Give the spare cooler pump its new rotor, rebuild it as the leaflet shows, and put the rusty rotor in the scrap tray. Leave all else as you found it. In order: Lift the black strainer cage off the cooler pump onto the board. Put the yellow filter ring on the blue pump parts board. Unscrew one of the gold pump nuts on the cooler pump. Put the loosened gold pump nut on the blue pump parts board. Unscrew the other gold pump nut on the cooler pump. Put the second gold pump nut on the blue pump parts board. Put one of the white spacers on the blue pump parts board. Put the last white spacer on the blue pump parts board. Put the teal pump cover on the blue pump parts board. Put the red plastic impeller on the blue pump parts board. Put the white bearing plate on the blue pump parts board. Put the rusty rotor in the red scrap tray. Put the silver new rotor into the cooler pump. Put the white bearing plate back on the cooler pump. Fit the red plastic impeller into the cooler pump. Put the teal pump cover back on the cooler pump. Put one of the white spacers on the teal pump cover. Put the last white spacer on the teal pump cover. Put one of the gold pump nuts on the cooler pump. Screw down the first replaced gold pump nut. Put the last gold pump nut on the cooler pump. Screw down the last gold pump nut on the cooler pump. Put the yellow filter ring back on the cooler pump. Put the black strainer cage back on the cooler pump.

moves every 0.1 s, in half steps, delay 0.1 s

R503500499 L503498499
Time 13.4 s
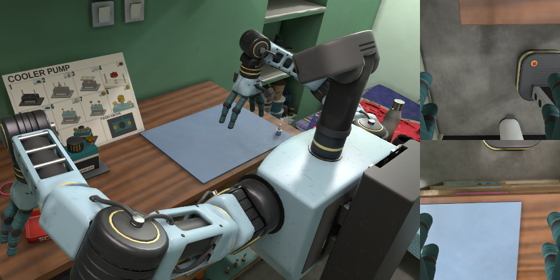C533 R541642502501600500426501433112t519434631i519566631m481566631r481434631e607620521 L436648384500600500574500567112t519566631i519434631m481434631r481566631e486594325

B503503504
B511510516
B521519531
L492506499 B530528544
B537536554
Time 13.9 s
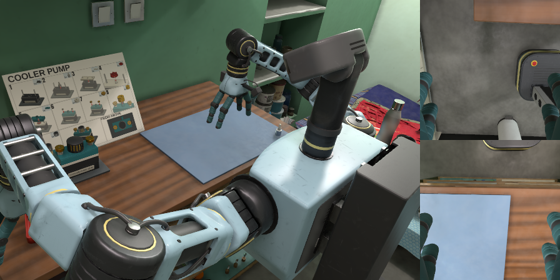C533 R527642500500600500431500428112t519434631i519566631m481566631r481434631e594620523 L430647375499600500570500572112t519566631i519434631m481434631r481566631e483594321

B541541560
B542542563
B541541562
B537537556
B531530546
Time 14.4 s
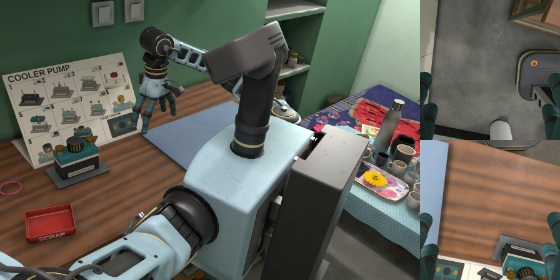C533 R472642485501600501449501414112t519434631i519566631m481566631r481434631e536620523 L406648341500600500551500586112t519566631i519434631m481434631r481566631e473594301

R508498503 B523521534
B513512519
hold
hold
hold
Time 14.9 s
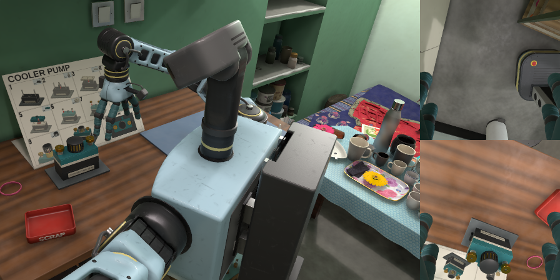C533 R454642476501600501457501410112t519434631i519566631m481566631r481434631e509620518 L401648327500600500544500590112t519566631i519434631m481434631r481566631e470594291

hold
hold
hold
hold
hold
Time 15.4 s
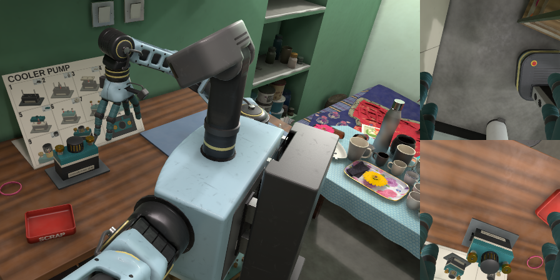C533 R454642476501600501457501410112t519434631i519566631m481566631r481434631e508620518 L401648327500600500544500590112t519566631i519434631m481434631r481566631e469594291

hold
hold
hold
R500498513503502503500e509490503
R496498528506506508500e526480511
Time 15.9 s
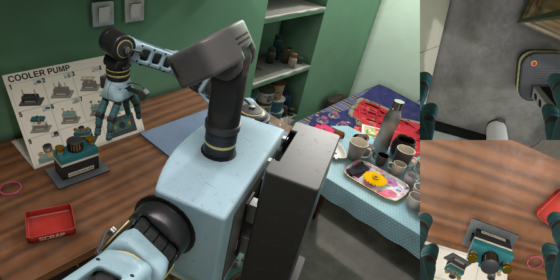C533 R454642476501600501457501410112t519434631i519566631m481566631r481434631e509620518 L401648327500600500544500590112t519566631i519434631m481434631r481566631e470594291

R489496549511510517500e540468514
R484496562514512520500e547464517
R481496578517516525500e552472516
R478494586520516528500e550484515
R477496589522518529500e544498513
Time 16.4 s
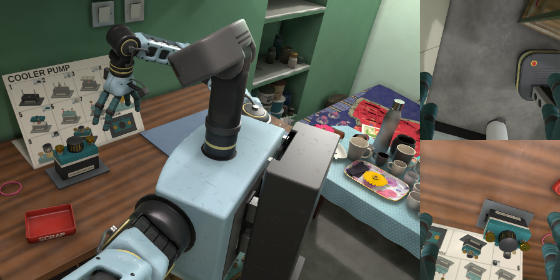C533 R451641489488599511448503414112t519434631i519566631m481566631r481434631e517614521 L401648327500600500544500590112t519566631i519434631m481434631r481566631e470593291

R474496591522518529500e538506511
R474496591522518529500e537508509
R474496591524518530500
R475496589524520530500
R476496587523518531500
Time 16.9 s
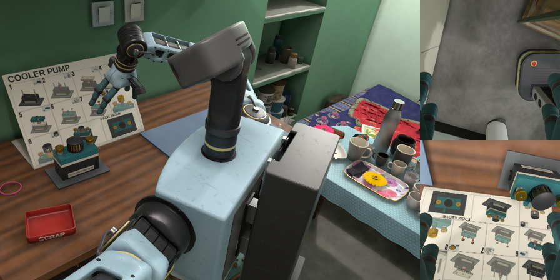C533 R444641509470591529437504423112t519434631i519566631m481566631r481434631e526615524 L401648327500600500544500590112t519566631i519434631m481434631r481566631e470594291

R477496583520518528500
R480496576519516526500
R482498562516514521500
R488498547513510517500
R493498525
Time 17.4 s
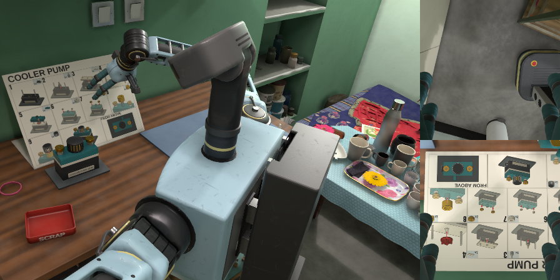C533 R439640525460580544428502431112t519434631i519566631m481566631r481434631e531617525 L401648327500600500544500590112t519566631i519434631m481434631r481566631e470594291

R499498510
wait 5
R504498499
hold
hold
hold
R501502498501496498500t500506500i500494500m500494500r500506500
